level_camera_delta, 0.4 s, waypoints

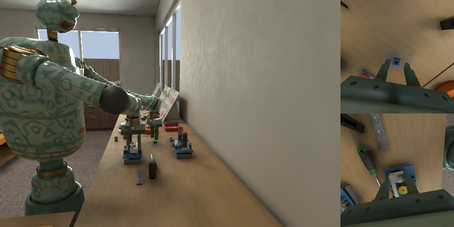R -170 355 929, 1 100 1, -99 1 -16, 36. L -94 392 1216, 0 100 0, -56 0 83, 39. Base. Camera 1216, 0 20 98, 100 -1 0

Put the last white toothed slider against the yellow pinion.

R498504499499500501489 L500500500500500500500 B500500500
